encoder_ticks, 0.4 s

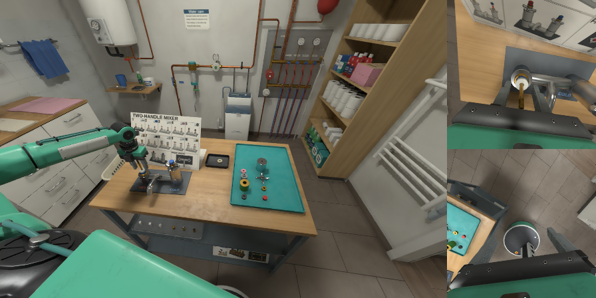R joints 100 83 -82 123 -79 104 -104, 420 -421 1142, 0 0 -100, -57 -82 0, 110. L joints 48 86 -61 98 85 -78 28, 468 595 929, 0 0 -100, 27 -96 0, 46. Torso joints 680. Base. Camera 133 30 1480, 71 26 -65, 35 -94 0
3186,2992,1119,3449,1151,3234,870,110,2591,3031,1359,3167,3020,1162,2362,46,680,0,0,2048

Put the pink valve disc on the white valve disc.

3186,2992,1119,3449,1151,3234,870,110,2626,3048,1400,3184,3043,1088,2361,46,680,0,0,2048
